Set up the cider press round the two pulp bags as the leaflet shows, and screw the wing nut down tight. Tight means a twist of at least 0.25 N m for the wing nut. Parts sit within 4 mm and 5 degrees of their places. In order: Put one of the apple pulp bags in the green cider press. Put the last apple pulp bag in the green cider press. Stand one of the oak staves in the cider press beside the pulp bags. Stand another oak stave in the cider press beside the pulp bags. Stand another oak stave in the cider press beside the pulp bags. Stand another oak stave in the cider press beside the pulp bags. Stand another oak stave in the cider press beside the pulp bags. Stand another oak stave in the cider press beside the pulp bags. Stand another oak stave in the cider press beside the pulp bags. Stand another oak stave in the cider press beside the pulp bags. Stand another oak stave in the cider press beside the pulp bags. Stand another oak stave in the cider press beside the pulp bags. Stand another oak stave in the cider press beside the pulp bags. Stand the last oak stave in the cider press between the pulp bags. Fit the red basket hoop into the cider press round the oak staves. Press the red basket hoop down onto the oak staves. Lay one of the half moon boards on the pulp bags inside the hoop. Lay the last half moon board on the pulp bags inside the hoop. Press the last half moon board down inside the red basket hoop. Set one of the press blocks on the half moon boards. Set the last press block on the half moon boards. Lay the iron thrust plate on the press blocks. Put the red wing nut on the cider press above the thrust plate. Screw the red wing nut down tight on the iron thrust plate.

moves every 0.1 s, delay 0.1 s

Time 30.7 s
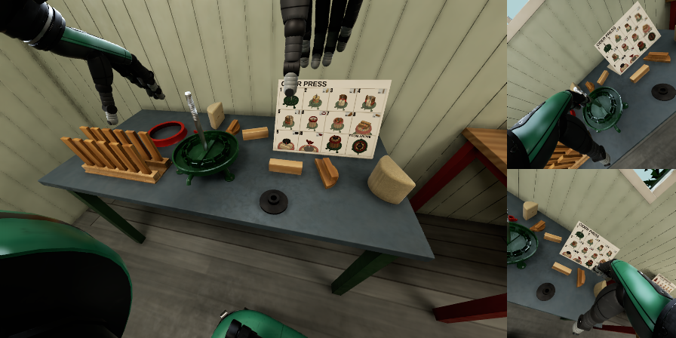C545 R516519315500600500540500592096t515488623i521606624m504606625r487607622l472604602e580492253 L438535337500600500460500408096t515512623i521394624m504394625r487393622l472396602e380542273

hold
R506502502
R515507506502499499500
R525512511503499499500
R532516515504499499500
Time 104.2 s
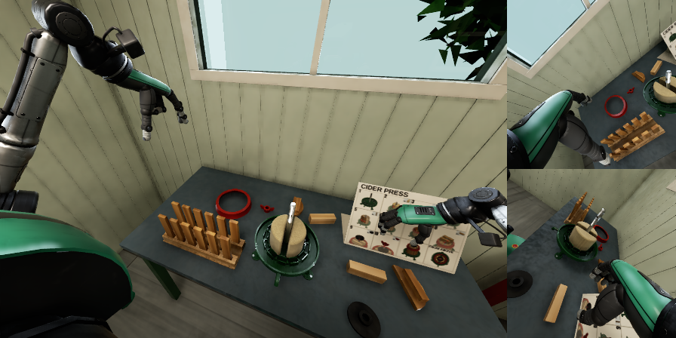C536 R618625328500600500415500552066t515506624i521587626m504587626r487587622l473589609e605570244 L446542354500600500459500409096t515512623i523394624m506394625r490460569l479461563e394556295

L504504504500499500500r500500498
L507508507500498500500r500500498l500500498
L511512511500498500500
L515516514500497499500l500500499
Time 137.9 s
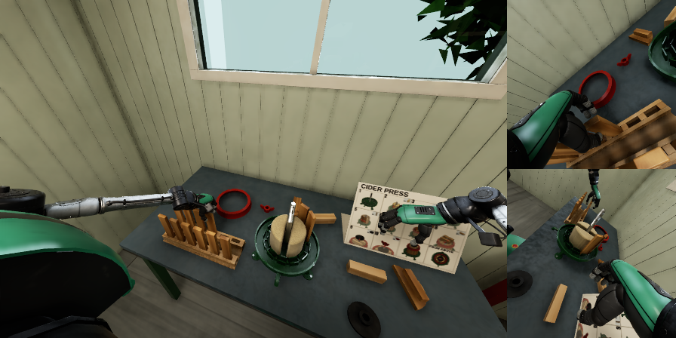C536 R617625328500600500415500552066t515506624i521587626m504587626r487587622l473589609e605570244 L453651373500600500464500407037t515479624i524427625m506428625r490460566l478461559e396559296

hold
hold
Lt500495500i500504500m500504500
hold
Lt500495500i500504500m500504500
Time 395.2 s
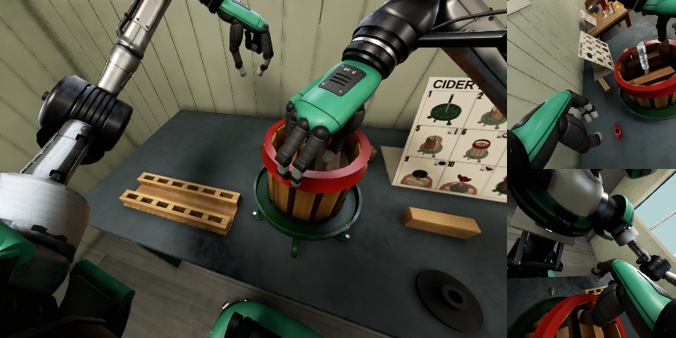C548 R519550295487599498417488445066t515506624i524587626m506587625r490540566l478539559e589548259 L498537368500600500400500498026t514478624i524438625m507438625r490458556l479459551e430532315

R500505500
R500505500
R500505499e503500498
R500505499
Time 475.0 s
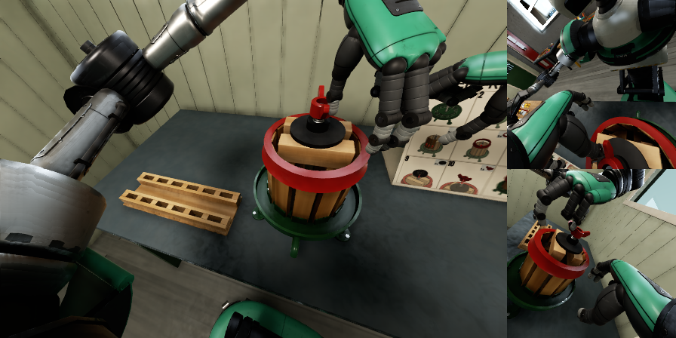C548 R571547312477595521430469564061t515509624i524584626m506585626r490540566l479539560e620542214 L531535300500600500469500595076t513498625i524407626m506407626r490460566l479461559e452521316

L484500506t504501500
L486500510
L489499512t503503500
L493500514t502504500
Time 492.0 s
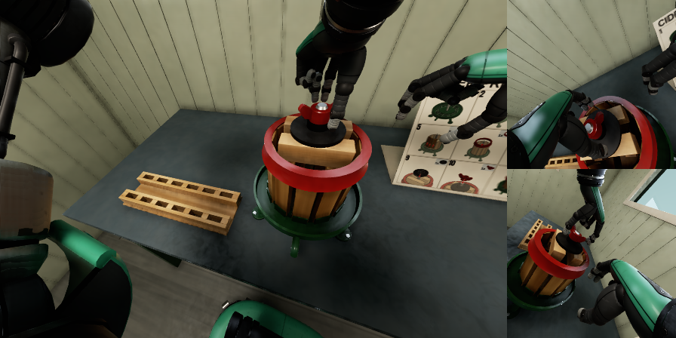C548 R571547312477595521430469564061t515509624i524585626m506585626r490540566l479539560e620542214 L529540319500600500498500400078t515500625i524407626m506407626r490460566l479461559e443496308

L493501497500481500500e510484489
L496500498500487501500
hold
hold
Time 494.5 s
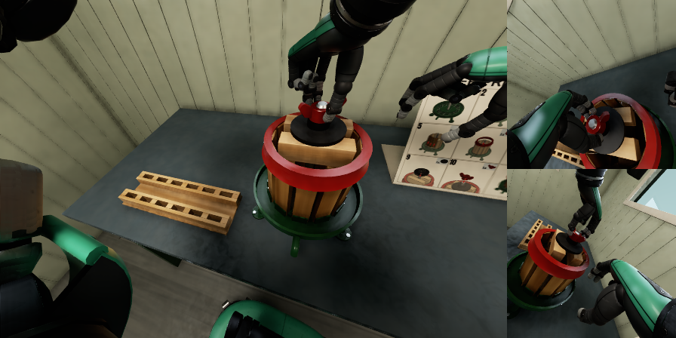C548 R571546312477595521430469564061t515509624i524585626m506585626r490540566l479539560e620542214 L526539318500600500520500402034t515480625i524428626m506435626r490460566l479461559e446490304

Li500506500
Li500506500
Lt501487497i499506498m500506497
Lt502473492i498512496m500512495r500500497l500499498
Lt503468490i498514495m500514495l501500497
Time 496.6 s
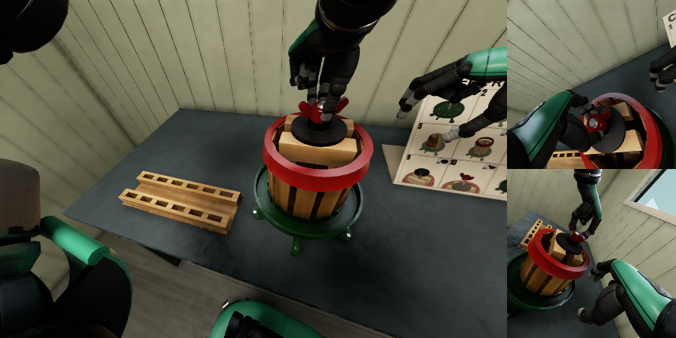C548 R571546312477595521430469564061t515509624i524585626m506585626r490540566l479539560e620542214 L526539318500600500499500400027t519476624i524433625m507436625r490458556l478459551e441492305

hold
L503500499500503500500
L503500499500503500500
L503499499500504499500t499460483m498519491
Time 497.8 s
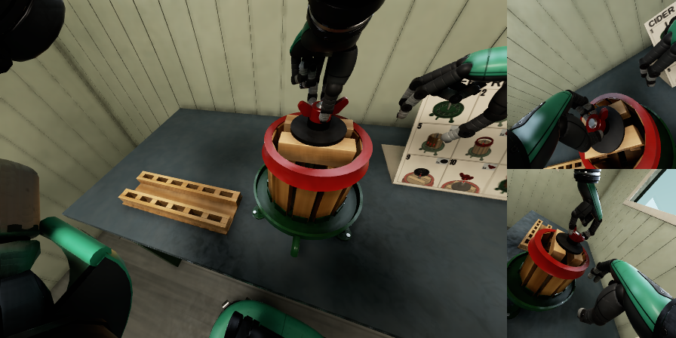C548 R571546312477595521430469564061t515509624i524585626m506585626r490540566l479539560e620542214 L526539318500600500485500401026t518476624i524434625m504437625r490458556l478458551e438494306

L501499499500503500500
L501499499500503500500t496461483
L501499499500503499500
L501499499500503499500
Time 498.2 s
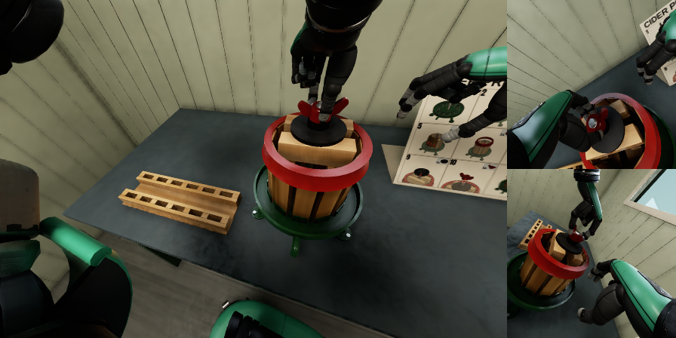C548 R571546312477595521430469564061t515509624i524585626m506585626r490540566l479539560e620542214 L526539318499600500482500402026t518475624i524434625m504437625r490458556l478458551e437494306

L501499499499504500500
L501499499499504500500
L501499499500503500500t495461483m502519490
L501499499500503500500
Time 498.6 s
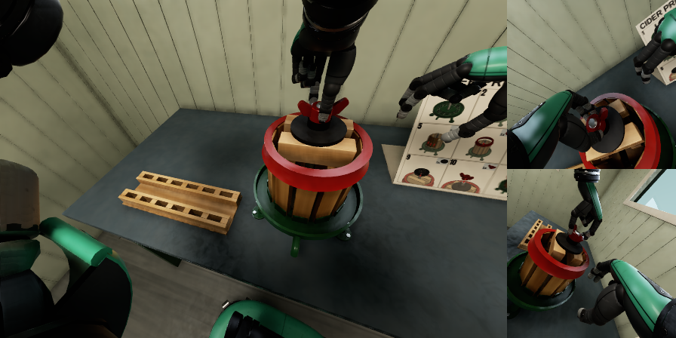C548 R571546312477595521430469564061t515509624i524585626m506585626r490540566l479539560e620542214 L526539318500600500478500402026t518475624i524434625m504437625r490458556l478458551e436495306

L501499499500504499500
L502499499500504499500
L501500499500499501500t494460483m499519491
hold
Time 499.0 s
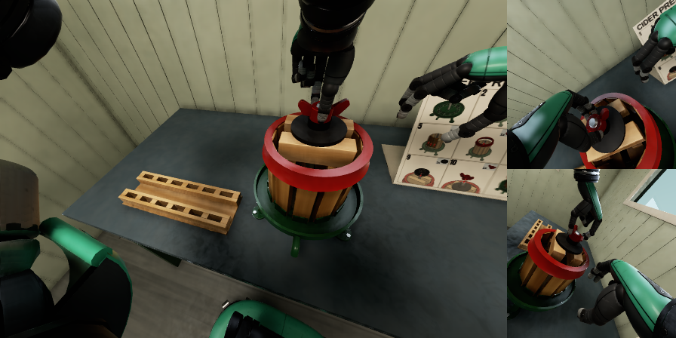C548 R571546312477595521430469564061t515509624i524585626m506585626r490540566l479539560e620542214 L526539318499600500476500403026t518476624i525434625m506436625r490458556l478458551e435495306

hold
Lt496461483m501520490
hold
hold
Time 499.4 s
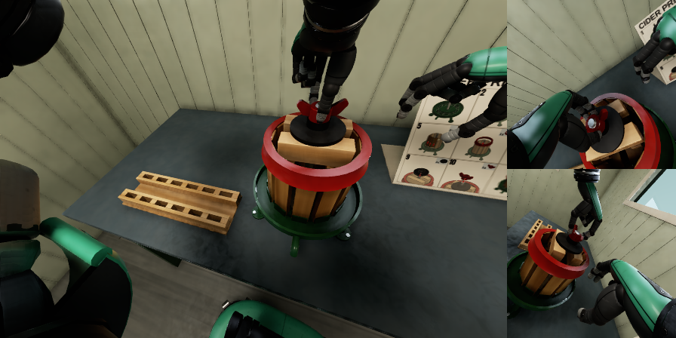C548 R571546312477595521430469564061t515509624i524585626m506585626r490540566l479539560e620542214 L526539318499600500478500402026t515475624i524434625m504436625r490458556l478458551e436495306

L499499500500503500500
L499499500500505500500
L499499500500506499500
L499499500499506500500
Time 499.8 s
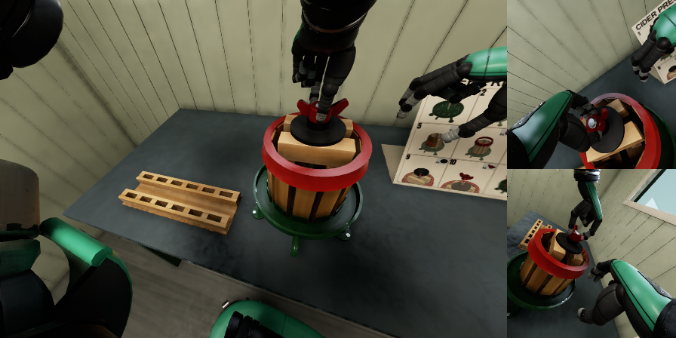C548 R571546312477595521430469564061t515509624i524585626m506585626r490540566l479539560e619542214 L526539318499600501474500403026t516475624i524434625m504436625r490458556l478458551e435495306

L499499500499505500500
L499499500500504500500
L499499500500503500500
L499499500500503500500t493461483
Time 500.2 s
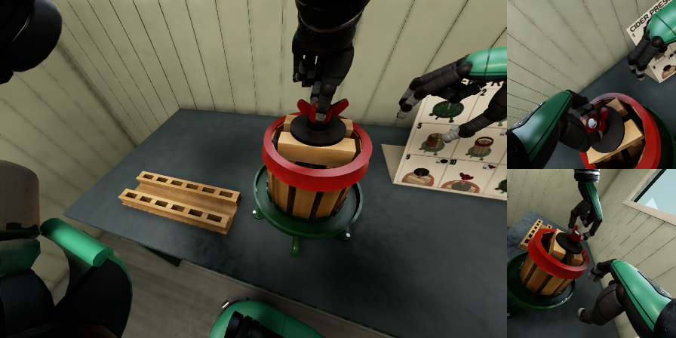C548 R571546312477595521430469564061t515509624i524585626m506585626r490540566l479539560e619542214 L526539318499600500469500405026t517475624i524434625m504436625r490458556l478458551e434496307

hold
L499500500500500500500
hold
hold
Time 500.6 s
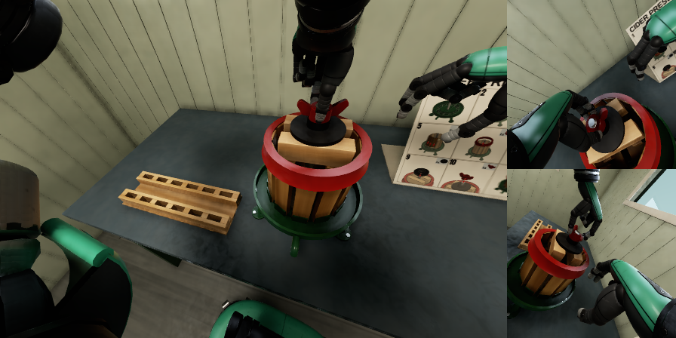C548 R571546312477595521430469564061t515509624i524585626m506585626r490540566l479539560e619542214 L526539318499600501470500405026t516475624i524434625m504436625r490458556l478458551e434497307

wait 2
Lt494471490i498515495m502515493
Lt497491498i499505499m501504498
Lt500501500i500499500m500499500
Lt499501500i500499500m499499500
Lt499501500i500499500m499498500
Lt499502500i500498500m500498500
Lt499505500i500494500m500493500r500501502l500501501
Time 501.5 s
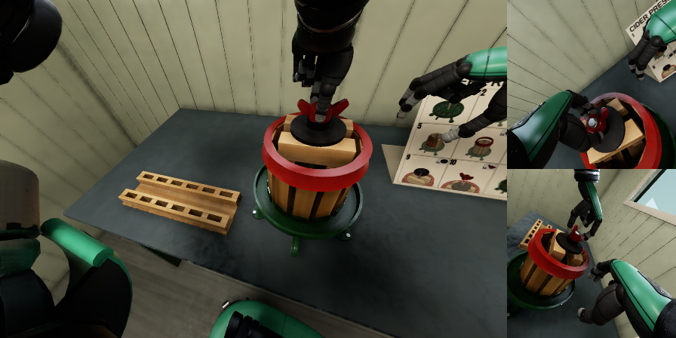C548 R571546312477595521430469564061t515509624i524585626m506585626r490540566l479539560e620542214 L526539318499600500469500405031t517478625i524431626m503434625r490458556l478458551e434497307

Lt499509499i499488499m501488500r500501504l500502504
Lt499512500i500485500m502484500l501503504
Lm502487500r500501506l501501505
Lt499505500i500495500
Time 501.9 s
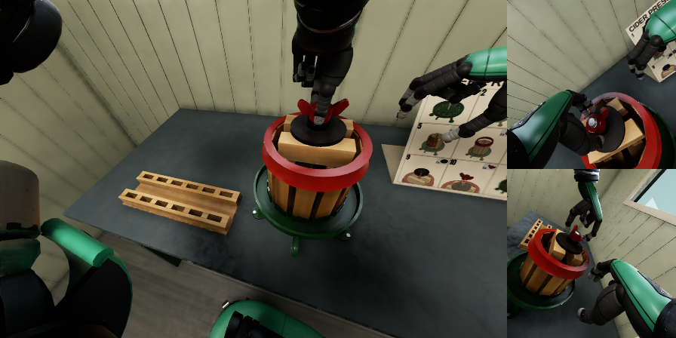C548 R571546312477595521430469564061t515509624i524585626m506585626r490540566l479539560e620542214 L526539318499600500469500405051t516487624i524419625m504422625r490459560l478460554e434497307

Lm501497500r500501505l500500503
Lr500500502
Lr500500502l500500502
hold
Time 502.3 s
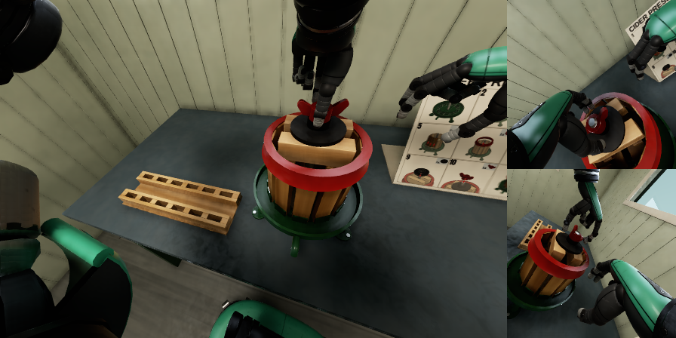C548 R571546312477595521430469564061t515509624i524585626m506585626r490540566l479539560e620542214 L526539318499600500469500405062t515492624i524414625m506415625r490460566l478461559e434497307

hold
L500498500
L500495500
L500491499
L500484499
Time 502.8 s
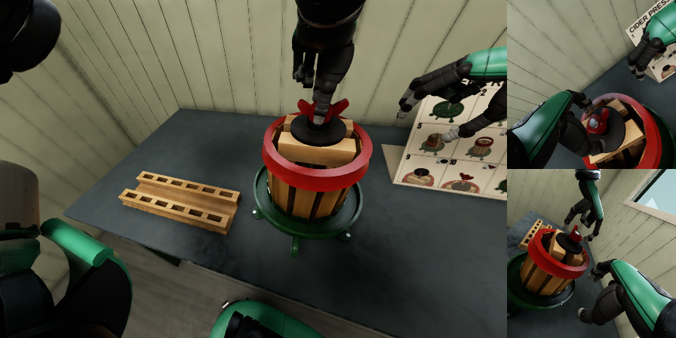C548 R571546312477595521430469564061t515509624i524585626m506585626r490540566l479539560e620542214 L526538318499600500469500405062t515492624i524414625m506415625r490460566l479461559e434496306

L500477500
L498472499
L496472499
L497483499
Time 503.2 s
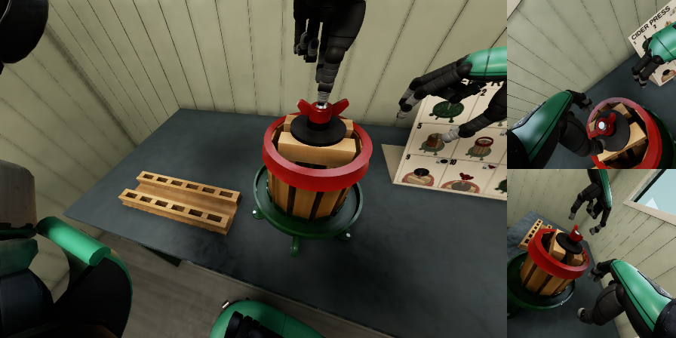C548 R571546312477595521430469564061t515509624i524585626m506585626r490540566l479539560e620542214 L525528318499600500469500405062t515492624i524414625m506415625r490460566l479461559e434494305

hold
hold
hold
hold
R503498497t500497500i500504500m500504500 L493492502500501500500t500503500i500497500m500497500e492498497
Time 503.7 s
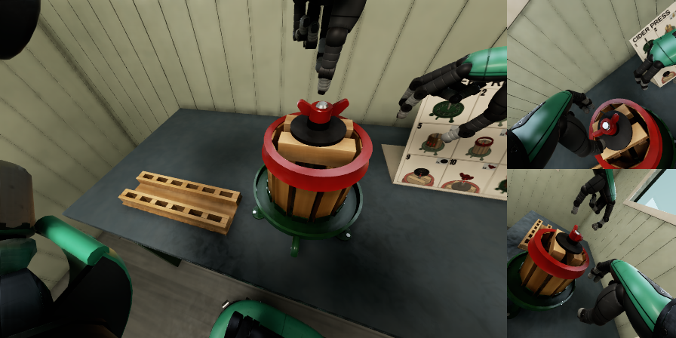C548 R571546312477595521430469564061t515509624i524585626m506585626r490540566l479539560e620542214 L525525317499600500469500405062t515492624i524414625m506415625r490460566l479461559e434493304

R506496495t500491500i500509500m500509500 L486485504500504499500t500509500i500492500m500491500
R509493493t500486500i500514500m500514500 L477484506500507499500t500514500i500488500m500486500
R511492492t500483499i499513500m500516500 L470488509500508500500t500516499i500487500m500484500
R512492492t500487498i499509499m500513499 L466492512499509500500t500512499i500490500m500488500
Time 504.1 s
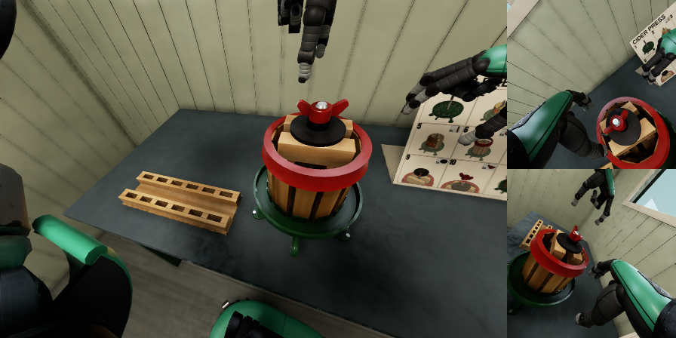C548 R574545309477595521430469564084t515497625i524597626m506596626r490540566l479539560e620541212 L518520320500600501462500408085t515503624i524404626m506403626r490460566l479461559e428494303

R512493492i500506498 L465495512499510500500i500493499e464517493
R512493492 L464497513500510500500
R511492492 L463498512500510500500
R511492492 L462497512500510500500
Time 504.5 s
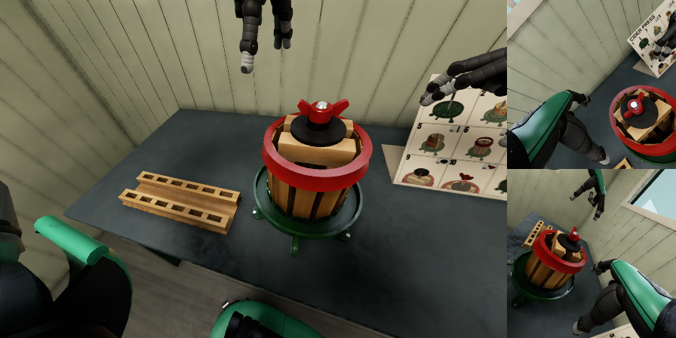C548 R579541306477595521430469564096t515488623i524605624m506606625r490540566l479539560e621540209 L502518326500600500448500414096t515512623i524395624m506394626r490460566l479461559e412501301

R512492492 L462496512500510500500
R512492492 L463497513500510500500
R512492492 L465498512500510500500
R512492492 L472499509500507501500
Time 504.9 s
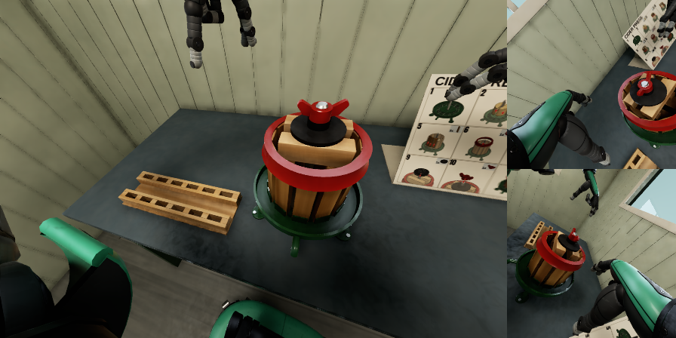C548 R584538302477595521430469564096t515487623i524605624m506606625r490540566l479539560e621539206 L486517331501600500436500423096t515512623i524394624m506394626r490460566l479461559e400511296

R512493492 L481499505500505501500
R509495493 L491499502e495501494
R506497496e501497496
R503498498
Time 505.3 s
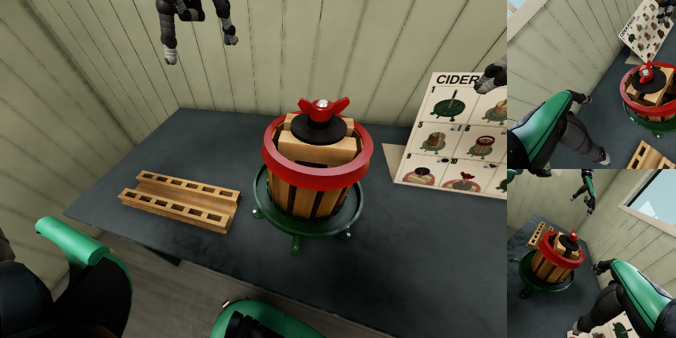C548 R588535299477595521430469564096t515487623i524605624m506606625r490540566l479539560e621537203 L479516333500600500431500428096t515512623i524394624m506394626r490460566l479461559e395513292

hold
hold
hold
hold
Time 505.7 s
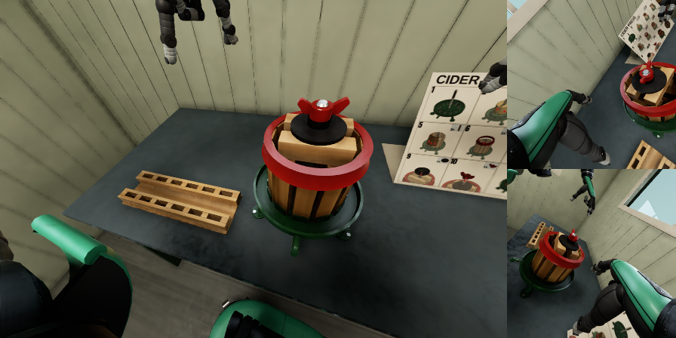C548 R589534299477595521430469564096t515487623i524605624m506606625r490540566l479539560e622537203 L479516333500600500431500428096t515512623i524394624m506394626r490460566l479461559e395513292

R500500500
hold
hold
R500500500
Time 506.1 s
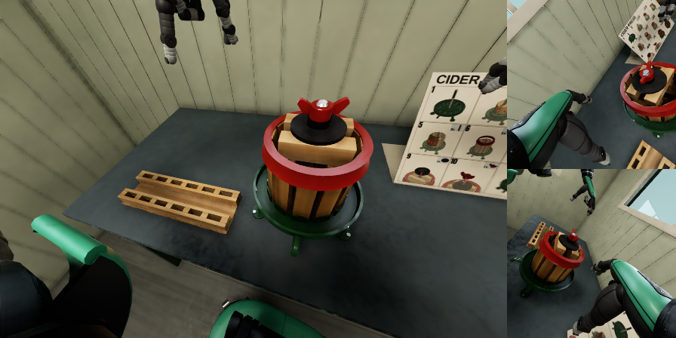C548 R589534299477595521430469564096t515487623i524605624m506606625r490540566l479539560e621537203 L479516333500600500431500427096t515512623i524394624m506394626r490460566l479461559e395513292

hold
hold
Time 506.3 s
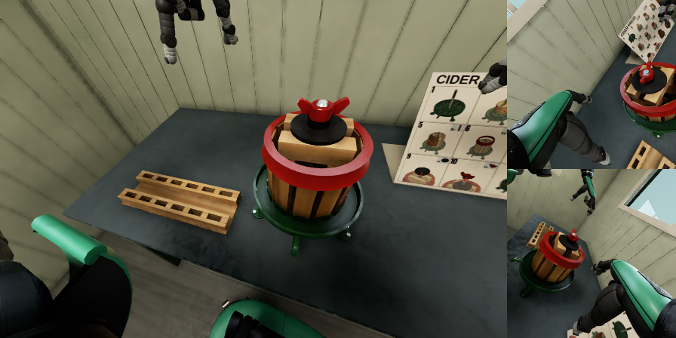C548 R589535299477595521430469564096t515487623i524605624m506606625r490540566l479539560e621537203 L479516333500600500431500427096t515512623i524394624m506394626r490460566l479461559e395513292

hold
hold
hold
hold
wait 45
done
